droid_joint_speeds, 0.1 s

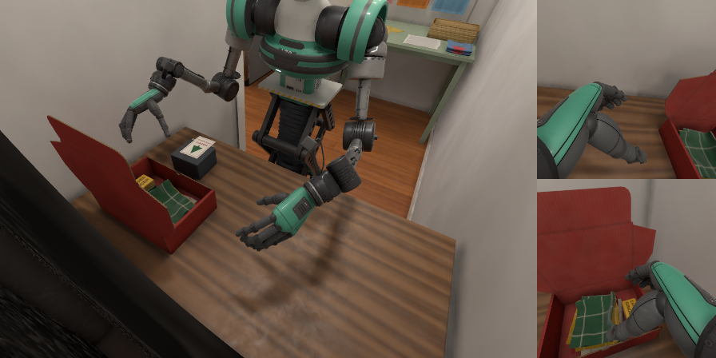R joints 11 13 1 120 14 -72 52, 540 -214 221, 40 49 -77, 84 -54 9, 90, tips 15 -6 125, 21 99 126, 3 99 125, -12 100 121, -28 100 105. L joints 25 16 6 89 54 -62 21, 610 207 209, 20 -78 -60, -98 -20 -7, 90, tips 15 6 124, 21 -99 125, 4 -99 126, -12 -99 122, -28 -99 105. Torso joints 330. Base. Camera 912 417 694, -62 -36 -70, -53 85 4

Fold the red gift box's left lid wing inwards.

[-0.12, 0.06, 0.06, -0.18, -0.09, 0.59, 0.52, 0.07, 0.000, 0.000, 0.000, 0.000, 0.000, 0.000, 0.000, 0.000, 0.000, 0.000, 0.000, 0.000, 0.000, 0.000, 0.000, 0.15, -0.21, -0.01, -0.45, 0.26, 0.20, -0.22, 0.06, 0.000, 0.000, 0.000, 0.000, 0.000, 0.000, 0.000, 0.000, 0.000, 0.000, 0.000, 0.000, 0.000, 0.000, 0.000, -0.001, 0.000, 0.000, 0.00]
